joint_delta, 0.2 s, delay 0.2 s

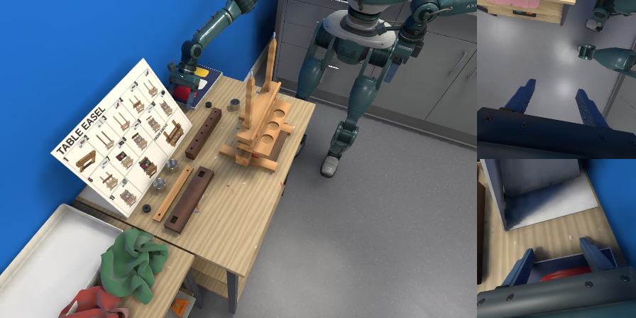R joints 37 42 -31 48 66 -39 -21, 624 -480 20, 64 5 -76, 8 -100 0, 77. L joints 128 50 -125 130 106 -72 -19, 339 191 265, 1 0 -100, -100 -1 -1, 70. Torso joints 422. Base. Camera 1285 167 921, -50 -28 -82, -50 86 1

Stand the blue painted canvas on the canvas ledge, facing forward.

R442540510579494503544500 L500500500500500500500500 B500500500
